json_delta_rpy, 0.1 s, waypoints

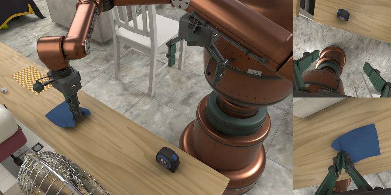R 650 -396 789, 1 9 -100, -7 -99 -9, 5. L 425 -75 984, 0 0 -100, 0 -100 0, 138. Camera 971 173 1466, -56 -43 -71, -61 80 -1

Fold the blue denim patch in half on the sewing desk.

{"right": {"position": {"x": 0.7, "y": -22.2, "z": 20.7}, "rotation": {"roll": 9.6, "pitch": -0.5, "yaw": 0.0}, "grip": 0.02}, "left": {"position": {"x": 0.1, "y": -0.4, "z": 0.3}}}
